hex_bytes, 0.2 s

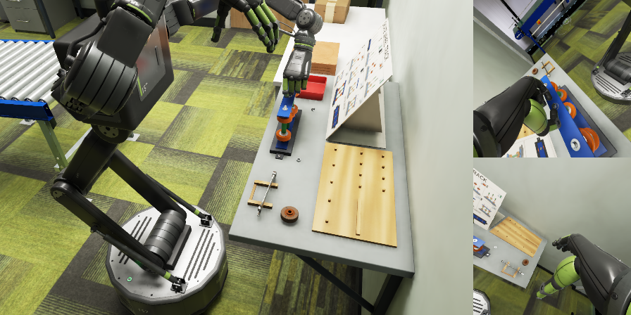R 4 318 708, 0 100 0, 96 0 -27, 96, tips 15 -12 123, 21 106 124, 4 106 125, -13 107 122, -28 104 102. L 150 645 1020, 0 100 1, 39 -1 92, 11, tips 17 -29 106, 17 -65 107, 6 -44 74, -10 -40 66, -21 -39 59. Base. Camera 1599, -2 67 75, 100 3 0

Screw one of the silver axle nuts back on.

8057FE7FF8008008000008008008008008008008008008008008008008008008007FA80A8127FD7FB37BE3F800800800800800800800800800800800800800800800800800800
